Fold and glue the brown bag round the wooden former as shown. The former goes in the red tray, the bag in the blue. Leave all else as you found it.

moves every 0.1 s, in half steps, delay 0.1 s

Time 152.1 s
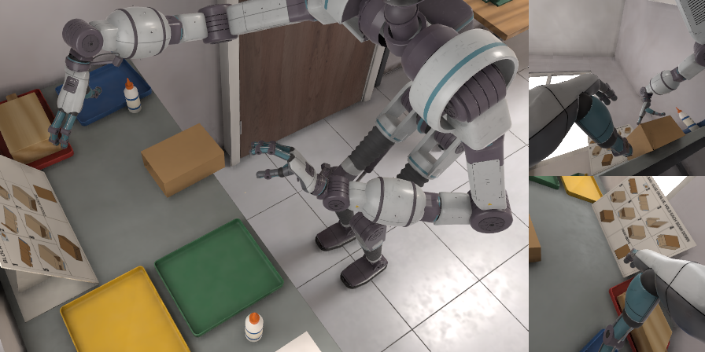C554 R391783509488598514468510406119t521455630i530660630m506661632e486761593 L519794481402514514514599498106t522505653i530379655m505379654e686812452

R618498473500464491500
R620498474498464490500
R619496476498464490500
R618496478498464490500
R618496478498464490500
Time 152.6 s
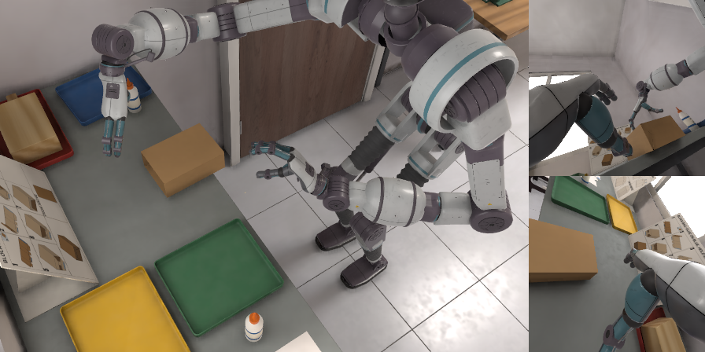C554 R421783502489599511499511401119t521455630i530660630m506661632e492765601 L519794481402514514514599498106t522505653i530379655m505379654e686812452

R618498478498464490500
R619500480499464488500
R620500483499462488500
R612508486497456487500
R597520489495450487500
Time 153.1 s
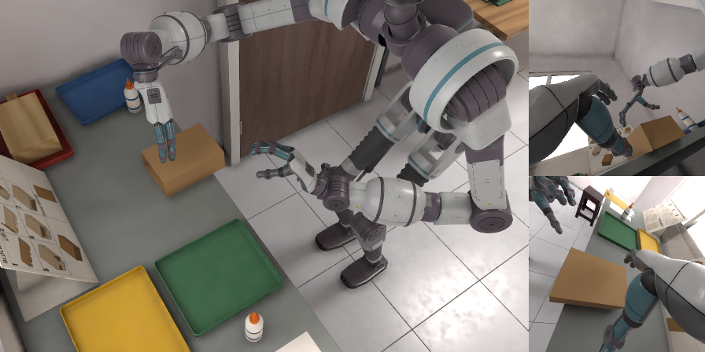C554 R452782497492599507532509406119t521455630i530660630m506661632e497769604 L519794481402514514514599498106t522505653i530379655m505379654e686812453

R568522493497458487500
R533514496498478490500
hold
hold
R500500500500500500500
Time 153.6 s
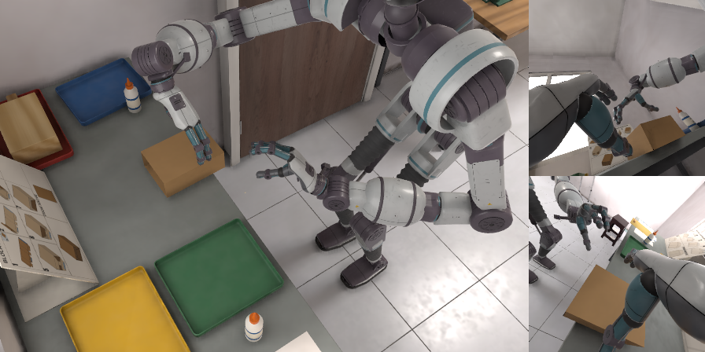C554 R467785495498600503556503418119t521455630i530660630m506661632e498772603 L519794481402514514514599498106t522505653i530379655m505379654e686812453

R501508498t500504503i500496504m500496503
R499524497t500502502i500498501m500498501
R499538497t500501501i500499501m500498501
R499542497500498500500t500501500i499500500
R499542497t500503502i500498502m500499501
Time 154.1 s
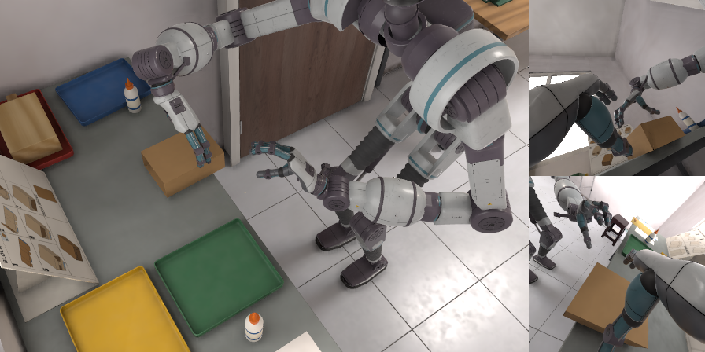C554 R467791495498600503557503418119t521457632i530658632m506658633e500774603 L519794481402514514514599498106t522505653i530379655m505379654e686812453

R498542499t500501500i500499501
R500534500t500504503i500497503m500496504
Rt500502501i500499500m500499500
Rt500506504i500496502m500499500
R500500500t500501502i500498502m500498502
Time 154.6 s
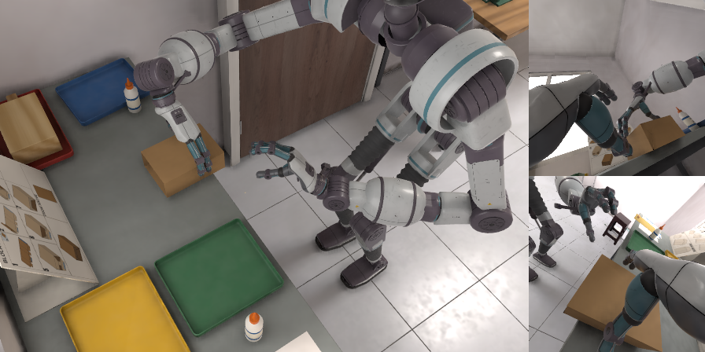C554 R466798494498600503557503418119t521461634i530655634m506655636e502776603 L519794481402514514514599498106t522505653i530379655m505379654e686812453

Rt500504505i500496505m500495506
Rt500506506i500493507m500491508
Rt500510508i500490509m500489509
Rt500509507i500489509m500489509
Rt500507504i500489508m500489508
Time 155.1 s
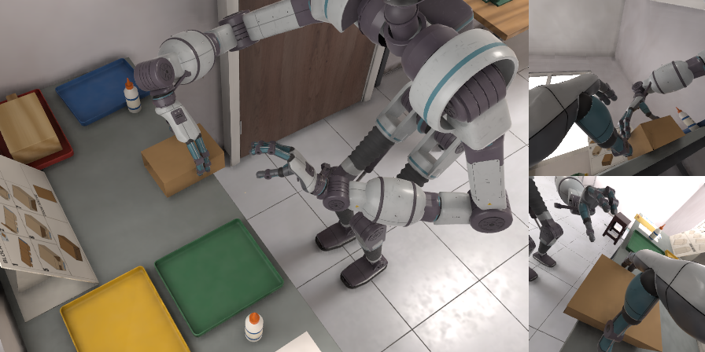C554 R466798494498600502557503418119t521468641i530648642m506648643e502776603 L519794481402514514514599498106t522505653i530379655m505379654e686812453

Rt500504502i500488507m500489507
Rt500502501i500488507m500488506
Rt500494497i500500499m500488504
Rt500497498i500497501m500501500
Rt500504500i500495501m500503498
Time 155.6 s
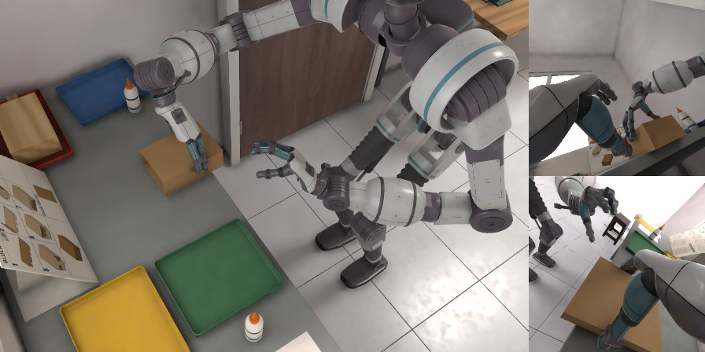C554 R467798494498600502557503418119t522471644i530636650m506630654e502776604 L519794481402514514514599498106t522505653i530379655m505379654e686812453

Rt500513504i500491503m500503498
Rt500512504i500489504m500495501
hold
Rt500506502i500488504m500494502
hold
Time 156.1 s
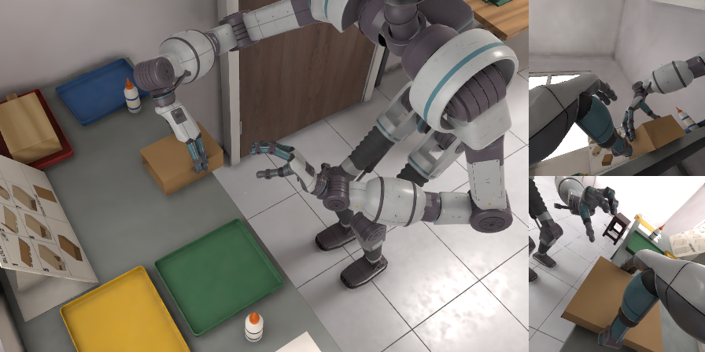C554 R466798494498600502557503418119t522477646i530635651m506633652e502776604 L519794481402514514514599498106t522505653i530379655m505379654e686812453

R500498500
R500492500
R500476500
R500460500
R500460500
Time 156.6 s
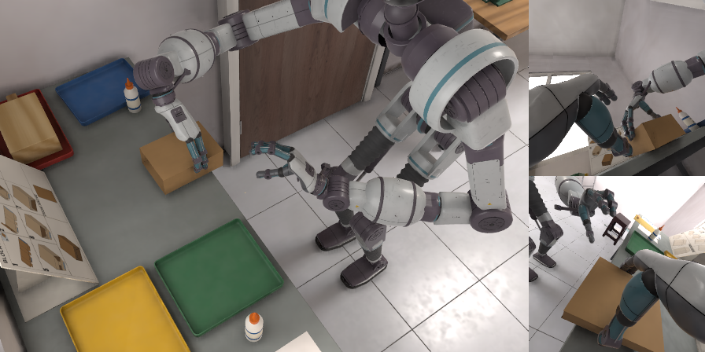C554 R466796494498600502557503418119t523477646i530634651m506633653e501775603 L519794481402514514514599498106t522505653i530379655m505379654e686812453

R500478500t498505502i499488504
hold
hold
hold
hold
